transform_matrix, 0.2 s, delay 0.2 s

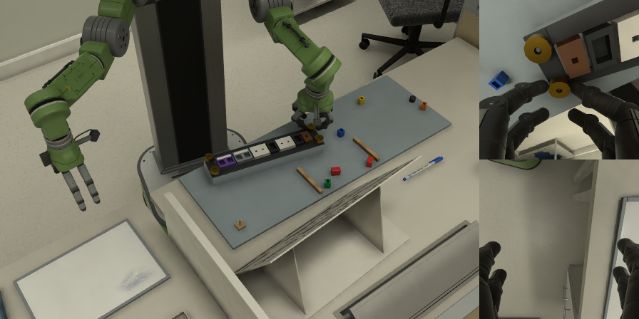R 407 -428 92, 0 0 -100, 97 25 0, 126, tips 18 -74 147, 18 74 147, -18 74 147, -18 -74 147. L 411 220 67, -24 10 -96, -41 -91 1, 23, tips 18 20 146, 18 -20 147, -18 -19 147, -18 19 146. Base. Camera 1370 -361 1129, -63 24 -74, 37 93 -2
right matrix: -0.255 0.967 0.002 0.407 0.967 0.255 0.001 -0.428 0.000 0.002 -1.000 0.092; gripper: 0.126; thumb: 0.018 -0.074 0.147; index: 0.018 0.074 0.147; middle: -0.018 0.074 0.147; ring: -0.018 -0.074 0.147
left matrix: 0.877 -0.415 -0.243 0.411 -0.401 -0.910 0.105 0.220 -0.264 0.006 -0.964 0.067; gripper: 0.023; thumb: 0.018 0.020 0.146; index: 0.018 -0.020 0.147; middle: -0.018 -0.019 0.147; ring: -0.018 0.019 0.146
base: 0.000 0.000 0.000

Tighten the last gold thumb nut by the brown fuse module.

left matrix: 0.919 -0.303 -0.253 0.410 -0.293 -0.953 0.075 0.219 -0.264 0.006 -0.964 0.068; thumb: 0.018 0.020 0.147; ring: -0.018 0.020 0.146
